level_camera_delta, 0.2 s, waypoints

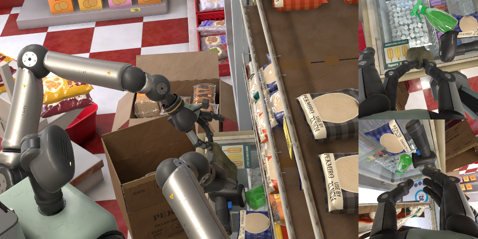R -15 1101 1126, 23 79 57, -93 0 37, 19, tips 0 -19 145, 23 17 147, 0 18 147, -23 17 147. L -37 1150 1355, 56 82 -13, -29 5 -96, 3, tips 0 15 147, 23 -90 139, 0 -5 143, -23 -104 128. Camera 2109, -7 61 79, 99 11 0

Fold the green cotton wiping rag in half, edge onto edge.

R500500500500500500501t500499500i500500500m500500500r500500500 L511469506503517523497t500496499i500501501m500506497r500500500
